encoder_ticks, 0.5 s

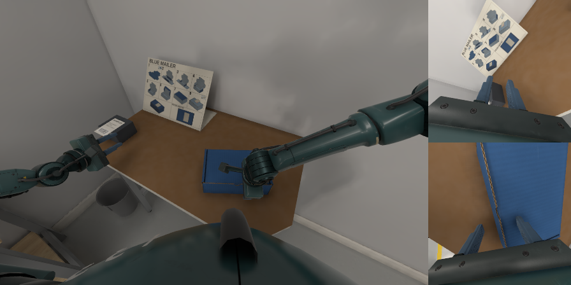R joints 98 20 -128 115 59 -57 13, 402 -72 73, 30 3 -95, 95 8 30, 70. L joints 78 88 -118 108 -74 -23 87, 490 414 157, 93 -21 -29, -35 -29 -89, 30. Torso joints 495. Base. Camera 109 8 575, 70 7 -71, 10 -99 0
3157,2279,588,3361,2724,1402,2193,70,2937,3051,704,3273,1202,1786,3033,30,495,0,0,2048

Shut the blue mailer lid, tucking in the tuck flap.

3152,2278,586,3354,2723,1407,2189,70,2970,3017,714,3007,447,1753,3635,30,495,0,0,2048
